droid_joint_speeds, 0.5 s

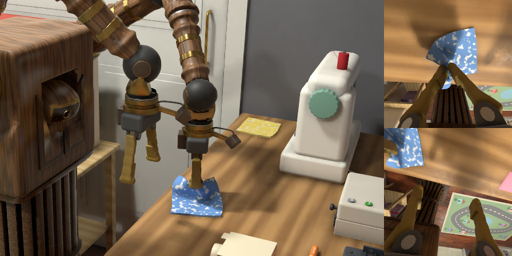R joints 155 -1 19 112 -11 -43 25, 409 -134 154, 0 0 -100, 0 -100 0, 100. L joints 129 -3 32 94 -35 -44 68, 463 46 51, 0 0 -100, 31 -95 0, 3. Torso joints 255. Camera 863 -1057 636, -33 87 -36, 93 37 4

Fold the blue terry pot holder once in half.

[0.00, 0.00, 0.00, 0.00, 0.00, 0.00, 0.00, 0.00, -0.11, -0.12, 0.03, -0.22, 0.04, -0.07, 0.01, 1.00, 0.000]
